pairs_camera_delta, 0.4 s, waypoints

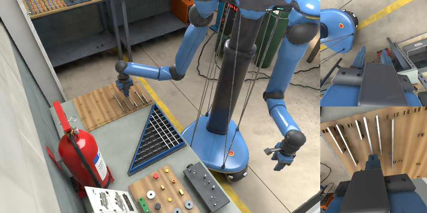R -216 -80 1519, 2 65 76, -86 39 -32, 3. L 571 281 1166, 1 65 76, -10 76 -65, 46. Base. Camera 1154, -2 -65 -76

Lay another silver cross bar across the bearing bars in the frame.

R: position x=+0 y=-6 z=-8 rotation rx=+0.0 ry=+0.1 rz=-0.1 grip=-3 | L: position x=+0 y=+0 z=+0 | base forward=+0 left=+0 turn_left=+0.0
